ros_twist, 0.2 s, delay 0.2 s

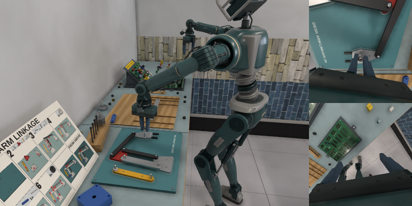R 537 -265 240, 0 0 -100, 0 -100 0, 110. L 220 603 69, 0 0 -100, 96 29 0, 16. Base. Camera -446 1317 652, 59 -69 -42, -77 -64 -1

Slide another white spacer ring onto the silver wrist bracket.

right_twist: {linear: {x: 0.000, y: 0.000, z: 0.000}, angular: {x: 0.00, y: 0.00, z: 0.00}}
right_gripper: {position: 0.110}
left_twist: {linear: {x: 0.000, y: 0.000, z: 0.000}, angular: {x: 0.00, y: 0.00, z: 0.00}}
left_gripper: {position: 0.010}
cmd_vel: {linear: {x: 0.000, y: 0.000}, angular: {z: 0.00}}
